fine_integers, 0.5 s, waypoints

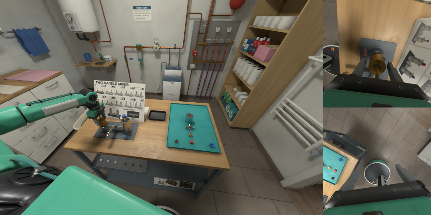R 420 -421 1142, 0 0 -100, -57 -82 0, 110. L 467 597 918, 0 0 -100, 97 24 0, 62. Base. Camera 133 30 1473, 71 26 -65, 35 -94 0
42028,-42079,114188,-29960,9375,-14,11000,46704,59691,91818,19393,24716,-10,6212,0,0,0

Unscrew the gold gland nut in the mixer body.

42031,-42077,114204,-29957,9375,-21,11000,46717,59621,91813,29271,11437,-30,6212,-4,-4,-1
